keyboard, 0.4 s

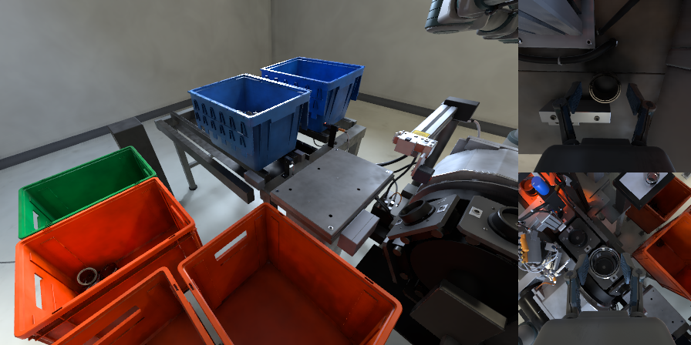R 431 153 223, 6 81 -58, -100 6 -2, 54. L 936 556 188, -15 98 -13, -65 0 76, 74. Base. Camera 1212, -4 63 77, 100 6 0

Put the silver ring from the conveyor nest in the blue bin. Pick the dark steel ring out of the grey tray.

R> x10 L> a1 f9 s1
